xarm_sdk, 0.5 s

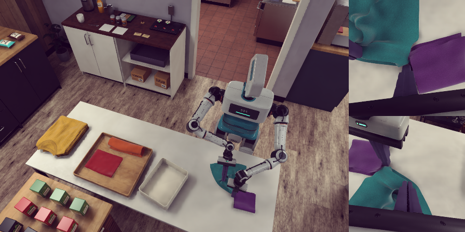R 502 11 48, 63 12 -77, 19 -98 0, 2. L 576 108 15, 10 0 -99, -2 100 0, 0. Base. Camera 1354 -13 1721, -59 -25 -77, -39 92 -1
right.set_servo_cartesian([501.8, 10.9, 48.5, 179.8, -40.0, 11.3])
right.set_gripper_position(14)
left.set_servo_cartesian([576.0, 108.3, 15.3, -179.9, 5.8, -179.0])
left.set_gripper_position(0)
base.move(0.0, 0.0, 0.0)

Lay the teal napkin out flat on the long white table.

right.set_servo_cartesian([501.9, 10.8, 48.0, 179.7, -40.0, 11.3])
right.set_gripper_position(72)
left.set_servo_cartesian([575.9, 109.3, 12.3, -179.9, 5.8, -178.9])
base.move(0.1, 0.0, 0.0)
